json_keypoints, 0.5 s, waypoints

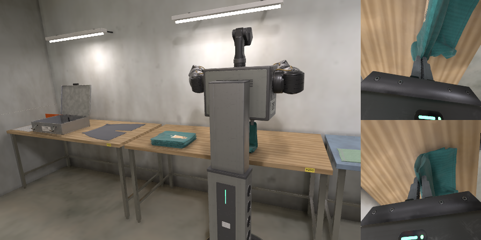R 507 53 198, 10 0 -99, -99 2 -10, 7. L 512 272 198, 10 0 -99, -99 2 -10, 4. Base. Camera -1199 -413 646, 82 53 -23, 54 -84 -6
{"right": {"points": [494.7, 52.9, 317.3, 520.6, 52.7, 199.4, 493.3, 53.3, 196.5]}, "left": {"points": [499.9, 271.2, 317.0, 500.4, 272.1, 196.5, 523.9, 271.6, 198.9]}, "base": [0.0, 0.0, 0.000]}

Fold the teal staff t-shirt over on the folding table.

{"right": {"points": [544.0, 53.1, 241.6, 583.9, 52.1, 127.8, 560.5, 52.8, 122.1]}, "left": {"points": [548.3, 271.4, 241.3, 566.9, 270.9, 122.3, 586.5, 270.4, 127.1]}}
